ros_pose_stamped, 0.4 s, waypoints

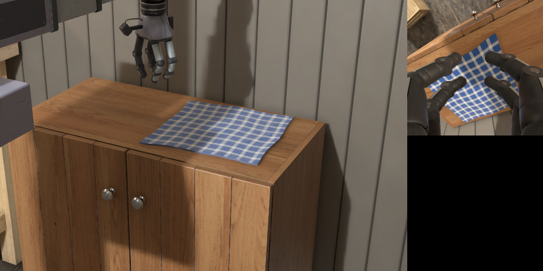R 120 697 1012, 0 0 -100, -91 42 0, 28, tips 18 -24 147, 18 20 147, -18 20 147, -18 -20 147. Camera 922 -651 1568, -40 81 -42, 89 45 1
pose: {position: {x: 0.1199, y: 0.6972, z: 1.0115}, orientation: {x: -0.540, y: 0.842, z: -0.001, w: 0.000}}
gripper: {position: 0.0283}
thumb: {thumb_x: 0.0184, thumb_y: -0.0240, thumb_z: 0.1466}
index: {index_x: 0.0184, index_y: 0.0203, index_z: 0.1466}
middle: {middle_x: -0.0184, middle_y: 0.0203, middle_z: 0.1466}
ring: {ring_x: -0.0184, ring_y: -0.0203, ring_z: 0.1466}

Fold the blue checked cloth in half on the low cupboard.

pose: {position: {x: 0.0984, y: 0.7203, z: 1.0116}, orientation: {x: -0.660, y: 0.752, z: -0.002, w: 0.001}}
gripper: {position: 0.0171}
thumb: {thumb_x: 0.0184, thumb_y: -0.0207, thumb_z: 0.1461}
index: {index_x: 0.0184, index_y: 0.0205, index_z: 0.1464}
middle: {middle_x: -0.0184, middle_y: 0.0207, middle_z: 0.1465}
ring: {ring_x: -0.0184, ring_y: -0.0207, ring_z: 0.1464}
